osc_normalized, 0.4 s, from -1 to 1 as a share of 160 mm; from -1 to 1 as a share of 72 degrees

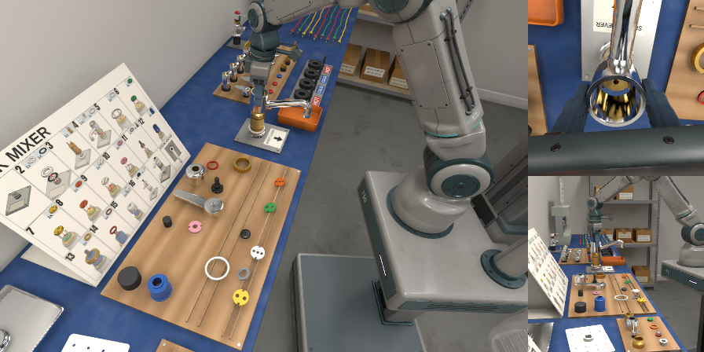R 475 -322 142, 0 0 -100, 13 99 0, 53. Camera 499 431 641, -6 -66 -75, -100 -1 9

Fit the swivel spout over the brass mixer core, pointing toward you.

[-0.003, 0.003, -0.095, 0.002, 0.014, 0.006, 0.18]
